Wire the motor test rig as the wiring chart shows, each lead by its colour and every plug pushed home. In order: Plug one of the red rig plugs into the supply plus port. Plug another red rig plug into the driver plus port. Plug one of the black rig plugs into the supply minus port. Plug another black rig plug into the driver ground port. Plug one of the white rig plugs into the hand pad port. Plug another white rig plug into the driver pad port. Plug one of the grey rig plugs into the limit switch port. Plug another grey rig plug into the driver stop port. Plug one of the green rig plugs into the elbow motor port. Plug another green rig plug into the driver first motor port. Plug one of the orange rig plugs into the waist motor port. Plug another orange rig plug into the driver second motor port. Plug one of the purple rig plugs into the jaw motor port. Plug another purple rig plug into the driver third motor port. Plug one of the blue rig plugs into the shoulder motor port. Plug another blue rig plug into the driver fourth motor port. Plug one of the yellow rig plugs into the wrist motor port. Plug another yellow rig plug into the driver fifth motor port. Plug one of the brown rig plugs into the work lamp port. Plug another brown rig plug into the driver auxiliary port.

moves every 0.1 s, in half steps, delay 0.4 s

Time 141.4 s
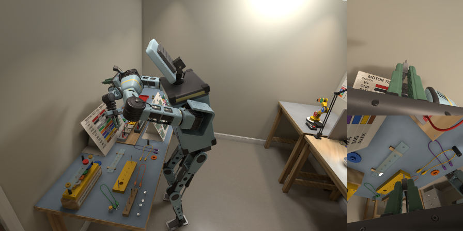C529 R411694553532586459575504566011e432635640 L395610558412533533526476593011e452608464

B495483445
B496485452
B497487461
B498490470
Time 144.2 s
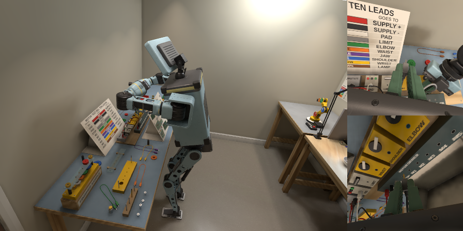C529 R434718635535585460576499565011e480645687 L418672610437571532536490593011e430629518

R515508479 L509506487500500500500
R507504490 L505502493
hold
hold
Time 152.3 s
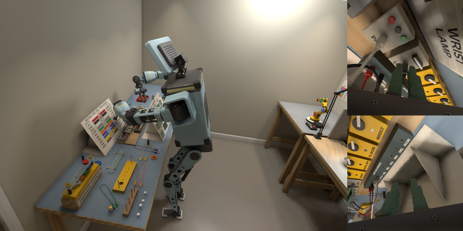C529 R443699668541579455579492560021e494637699 L418729606531593520439503579012e442664532

L498502499500500500510
L498500499
hold
hold
L502496501
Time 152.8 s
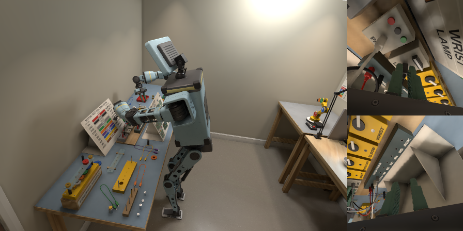C529 R443699669542579455579492560021e494637699 L418729606531593520439503579012e442664531

L498490499
L493482495
R500500500 L489466492
L485448490
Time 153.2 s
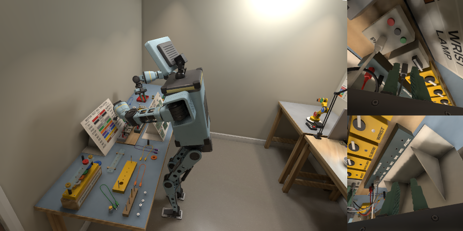C529 R443699669541579455579492560021e494637699 L418729606531593520439503579021e442664531

L480430486
L479418485e477458484
L480412486e477454484
L484416488e482458487
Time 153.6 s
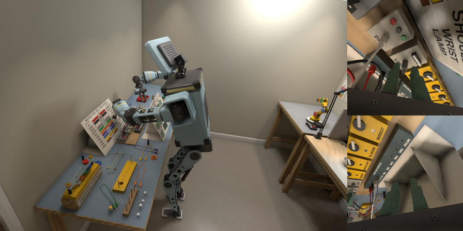C529 R443699669541579455579492560021e494637699 L415721605530593520439503579021e440661529

L490436490
R500498500500500500509 L492456490500500500509
R501488491502500501500 L498476482498496499500
R502472480500500503500 L504486466496492499500
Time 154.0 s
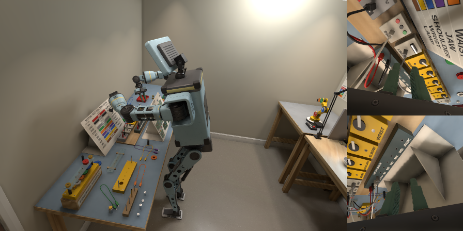C529 R443699669542579455579492560021e494637699 L411703602530593520439503579021e435653525

R504450466501498506500 L509486438493484500500
R506434453501496508500e516470509 L514484414490476500500
R507420441502496511500e514464508 L516480394488472499500
R508414437500494510500e509466504 L519478383487470498500
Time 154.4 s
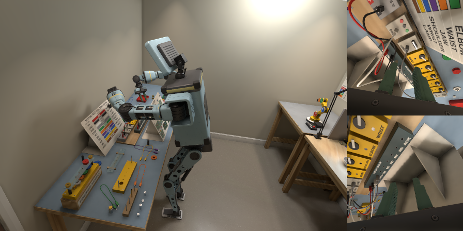C529 R443696667541580456580493560030e495636700 L411696597530593519437504577030e433650520

R509416435500494510500e502470501 L519478379484468498500
R509424435500494510500e497472498 L519480379484466498500e512490389
R509432435502494511500e493474495 L519482379486466500500e520488392
R507434434501496513500e489472492 L519480379486468500500e528486395
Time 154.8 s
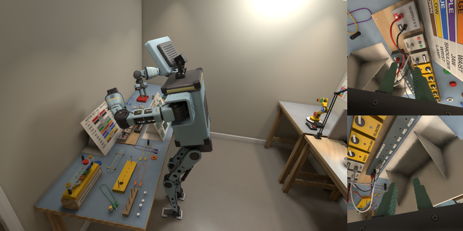C529 R445680655536583458578498563030e498629701 L414692576526595517423509563030e432652498

R510440434500496510500e485474490 L521486380485468497500e534488399
R509436435500494510500e480472486 L519484379484468498500e540482401
R507438434500494510500e477470484 L520484377484468498500
R508440437500494510500e475466480 L520486377486466500500
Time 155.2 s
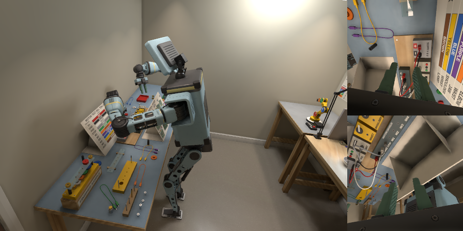C529 R446665641530587461575504566030e497623700 L418688550521597513410515541030e436650474

R506448446500496510500 L519494379486468500500
R507458456501496508500 L517504382486470500500
R504474471499498504500 L516522384487470498500
R502486484 L515534386487472498500
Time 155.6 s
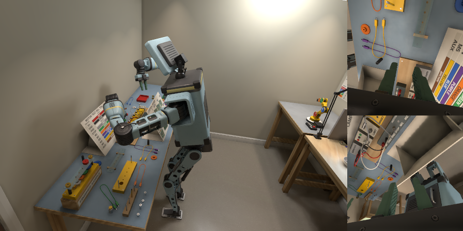C529 R448651627525589463572509569030e492616697 L422684524519598507403518516030e446646453

R501494496499500502500 L515542388486472500500
R500498500 L515546388487472501500
L515548388487474501500
L513548387487474501500
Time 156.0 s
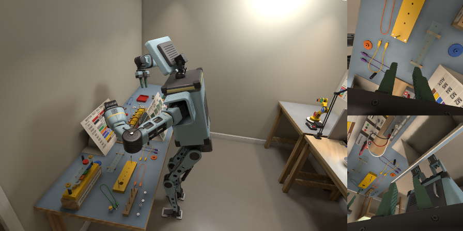C529 R449645620522590463570512570030e489613694 L426688499519598501402519492030e461643437

L513548387487474501500
L515548388488472499500
L515548388488472499500
L515548388487474501500
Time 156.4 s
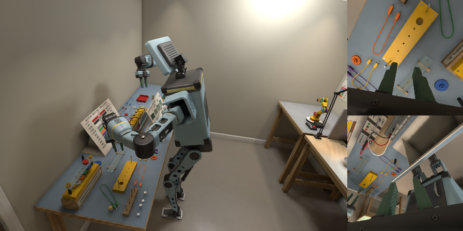C529 R449644620521590463570512570030e489613694 L429698475518598496406516470030e477639426

L515548388487474501500
L514548390487474501500
L515544396489474502500
L513538409489478502500
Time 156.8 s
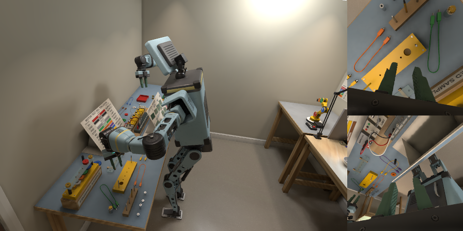C529 R449644620521590463570512570030e489613694 L432709451520598491414513451030e488634422

L508528433492484501500
L506520457494490501500
L505510479
L500502493
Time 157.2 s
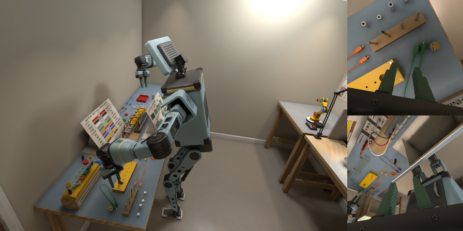C529 R449644620521590463570512570030e489613694 L436718428522597487425508435030e492632421

hold
hold
hold
hold
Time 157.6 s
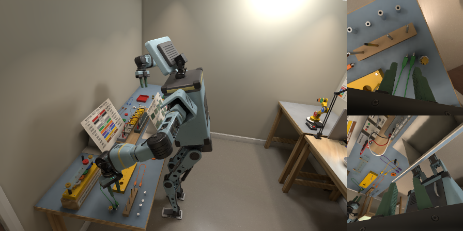C529 R449644620521590463570512570030e489613694 L436721422522596486428506431030e492632420

hold
R500500497
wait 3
L497510500
L494520501
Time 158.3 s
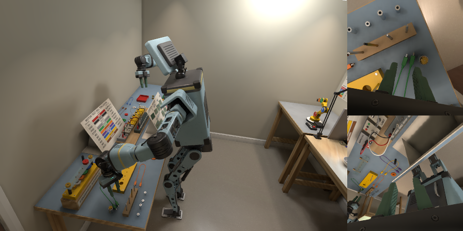C529 R449644620521590463570512570030e489613694 L436721422522596486428506431030e492632420

L493530500
L491534499
L491532499
L493526500
L497514500
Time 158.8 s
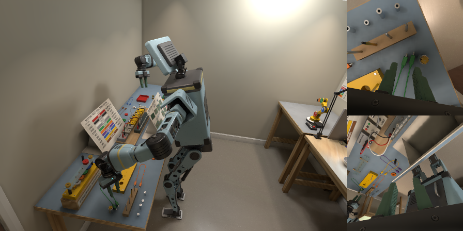C529 R449644620521590463570512570030e489613694 L435724423522597486428506431030e490635421

hold
L500500500
hold
L499502502500500500487
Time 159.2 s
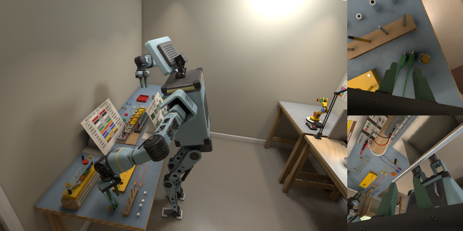C529 R449644620521590463570512570030e489613694 L434730423522596486428506431030e488638422

L499510504505504503500
L501522508513508506500
L505534511516510509500
L505542511517512510500
L503542510513510509500
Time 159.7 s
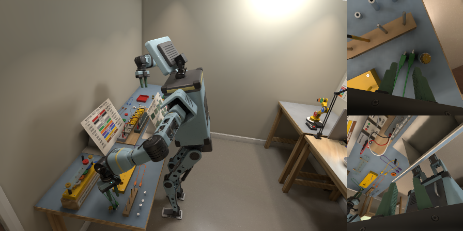C529 R449644620521590463570512570030e489613694 L434731423522597486427506431021e488638422

L503534507507506505500
L502524504
L502514501
L500508500
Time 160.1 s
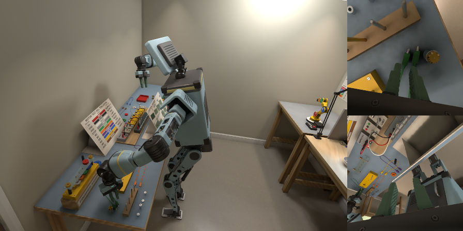C529 R449644620521590463570512570030e489613694 L435738425515599496422509438017e488639422

hold
hold
L500500500500500500483
hold
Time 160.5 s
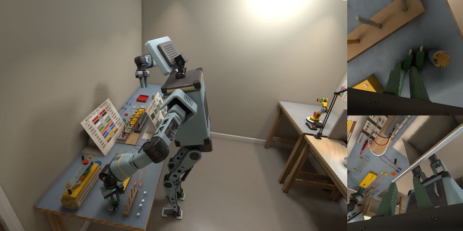C529 R449644620521590463570512570030e489613694 L435743426514599497421509440017e488640422

hold
hold
hold
L503500502
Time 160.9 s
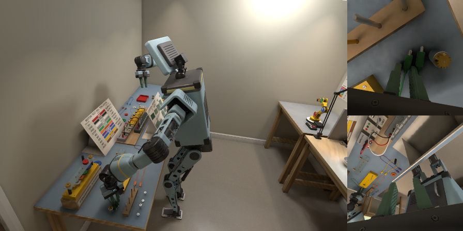C529 R449644620521590463570512570030e489613694 L435743426513599497421509440012e488641422

L507500505
L507500505
L507500505500500500510
L505500503500500500507
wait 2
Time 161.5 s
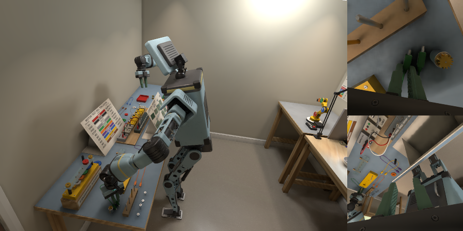C529 R449644620521590463570512570030e489613694 L436743426513599497421509440011e488640422

hold
hold
L502500497
L506500492500498500500
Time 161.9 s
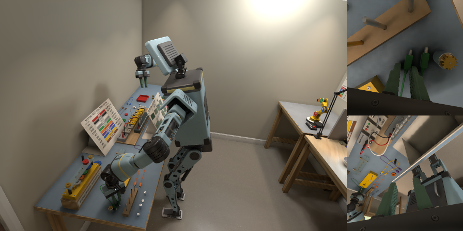C529 R449644620521590463570512570030e489613694 L436743427513599497421509440018e488640422

L509500487
L513498482
L514498480502498501500
L514500480
L510500485
L507500490500500500482
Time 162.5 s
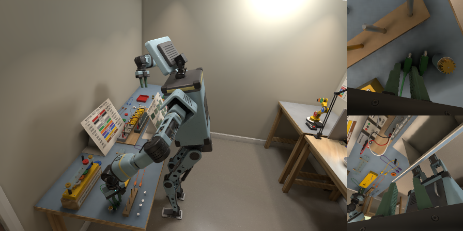C529 R449644620521590463570512570030e489613694 L438743425514599497421509439018e489639422

hold
hold
hold
L500498500
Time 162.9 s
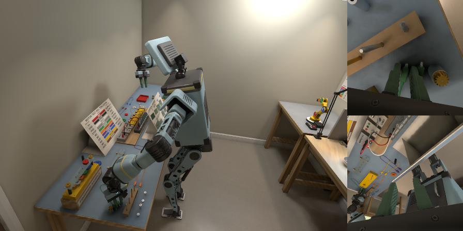C529 R449644620521590463570512570030e489613694 L440743421513599498422509438018e491637421

R498498496500498503500 L500486500
R494494491501498506500 L497466498
R489490480502496511500 L495438497
R485486472501494516500 L495416494499500502500
R481482467501492523500 L494398491497500505500
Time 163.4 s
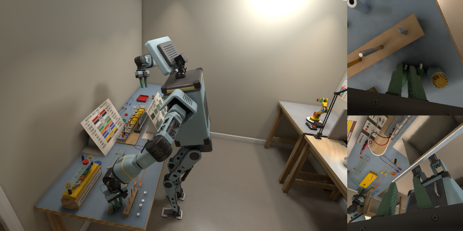C529 R449644620521591463570512570030e489613694 L441742421513599498422509438011e491636421

R476478461502490526500 L495388489493500507500
R475476456502490528500 L495382487488500514500
R473474452501490530500e481472475 L495382482486500520500
R471472450501488530500 L495384482484500523500e565442504
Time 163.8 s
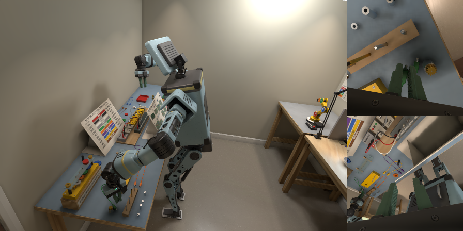C529 R446642615514593465566518573030e486610691 L439728420512599497422507438011e497627419

R471472450503488531500 L495382482481500523500e567450508
R471472448501488533500 L497382480481500523500
R472470449501490533500 L498382482481500523500
R471468450503490531500 L497380480483500525500
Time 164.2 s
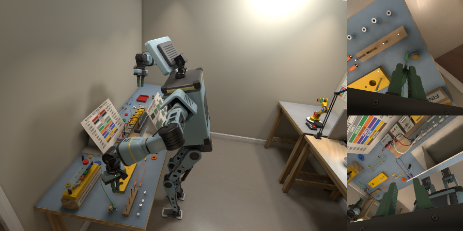C529 R441637606496594466555530578030e481605686 L438702417500599488422492438011e510613420

R471470450503488531500 L497382483483500525500
R471470450501488530500e486476471 L493388493484504523500
R473470452501490530500 L487396508486508524500
R473472452501490530500 L477410533490518525500e534500507
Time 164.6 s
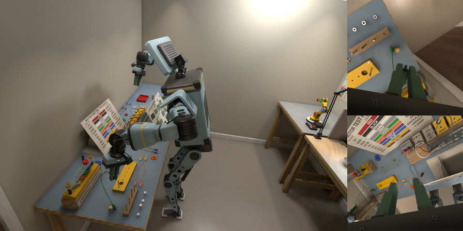C529 R434630594477592467540540583030e477600679 L438677413482595473425470441011e523603423

R475472453501490530500 L469424559495526524500
R477474457500490527500 L458440583501534523500
R476476458502490526500 L453450601504540522500
R477472459502490526500 L451452607505542523500
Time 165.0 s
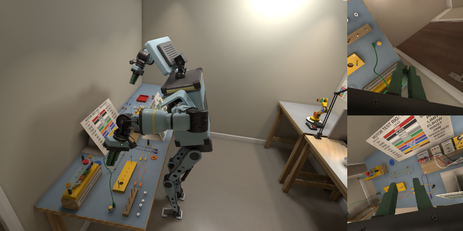C529 R428624584460585466523545586030e474595672 L436653413464586464430450449011e533599426

R478472458502490526500 L453452609505544523500
R480474456502490526500 L453452611505544523500
R480474456502492526500 L453452611505544523500
R478474458502492526500 L453452611505544523500e447536482
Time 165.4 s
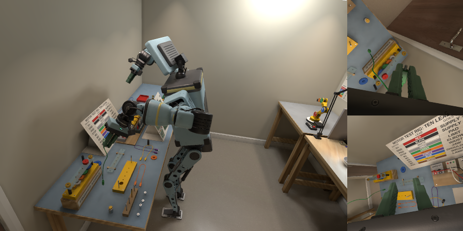C529 R423618574446576463507547588030e471592666 L427640432443579477428438467011e533603425

R477472459502490526500e494486474 L455450613505544523500e435540481
R478474458502490526500 L458450612505544523500e424540486
R480470456500490527500 L459448610504542525500e414542491
R478476458500490527500 L459452613505542523500
